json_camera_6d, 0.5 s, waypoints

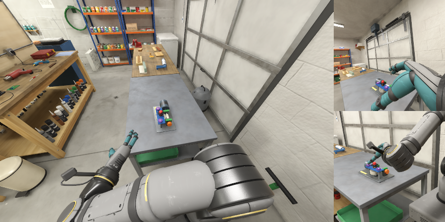R -167 114 418, -31 -23 92, 79 -61 11, 81, tips 13 -10 103, 20 89 104, 5 89 105. Base. Camera 627, 0 -72 -69
{"arm": {"position": [-0.167, 0.114, 0.418], "rotation": [-0.536, -0.759, -0.370, 0.786, -0.609, 0.109], "gripper": 0.081, "thumb": [0.013, -0.010, 0.103], "index": [0.020, 0.089, 0.104], "middle": [0.005, 0.089, 0.105]}, "base": [0.000, 0.000, 0.000]}

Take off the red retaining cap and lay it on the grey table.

{"arm": {"position": [-0.146, 0.078, 0.513], "rotation": [-0.661, -0.703, 0.265, 0.749, -0.640, 0.171], "gripper": 0.081, "thumb": [0.013, -0.010, 0.103], "index": [0.019, 0.089, 0.104], "middle": [0.005, 0.089, 0.105]}, "base": [0.000, 0.000, 0.000]}
